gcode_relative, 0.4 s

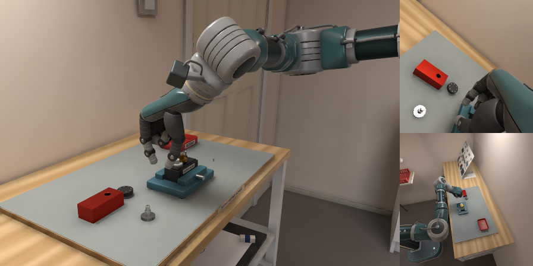R 549 106 97, 4 -1 -100, 100 -5 4, 8, tips 15 30 124, 15 64 126, 6 43 74, -10 40 66, -21 39 59. Base. Camera 240 559 318, 44 -85 -30, -88 -47 2

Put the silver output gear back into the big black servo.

G91 G1 X-7.0 Y45.6 Z-28.7 A0.0 B0.0 C0.0 S8.0
